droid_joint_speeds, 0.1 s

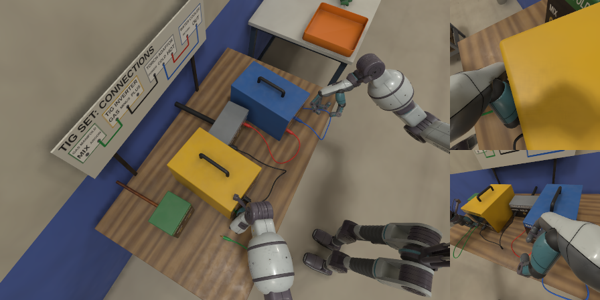R joints 18 42 12 116 76 -92 32, 532 -326 270, -24 61 -76, 97 10 -23, 19, tips 24 31 133, 25 86 135, 9 55 94. L joints 65 45 -76 100 51 -84 148, 673 197 49, 19 -47 -86, -5 -88 47, 11, tips 24 -36 133, 26 -81 135, 9 -54 92. Torso joints 561. Base. Camera 648 390 1211, 19 -35 -92, -88 -48 0

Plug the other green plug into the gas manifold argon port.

[-0.01, 0.00, 0.01, 0.03, 0.00, 0.00, 0.02, 0.84, 0.000, 0.000, 0.000, 0.000, 0.000, 0.000, 0.000, 0.000, 0.000, -0.02, 0.25, 0.08, 0.36, 0.06, -0.12, 0.10, 0.91, 0.000, 0.000, 0.000, 0.000, 0.000, 0.000, 0.000, 0.000, 0.000, 0.000, 0.000, 0.000, 0.00]
